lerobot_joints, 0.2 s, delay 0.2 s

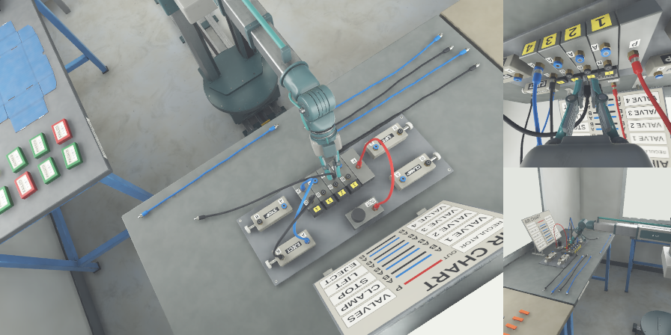R joints 1 92 148 148 -8 -59 17, 928 -46 103, 53 -13 -83, 28 96 2, 11. Torso joints 630. Base. Camera 1158 -243 1066, -36 1 -93, 51 84 -19
{"j1.pos": 1.2, "j2.pos": 91.7, "j3.pos": 148.3, "j4.pos": 148.3, "j5.pos": -8.3, "j6.pos": -59.2, "j7.pos": 17.4, "grip.pos": 12, "t1.pos": 630.0, "forward.pos": 0.0, "left.pos": 0.0, "turn_left.pos": 0.0}

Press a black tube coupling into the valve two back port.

{"j1.pos": 1.0, "j2.pos": 90.9, "j3.pos": 152.1, "j4.pos": 152.1, "j5.pos": -9.6, "j6.pos": -57.1, "j7.pos": 16.7, "grip.pos": 0, "t1.pos": 630.0, "forward.pos": 0.1, "left.pos": 0.0, "turn_left.pos": 0.0}
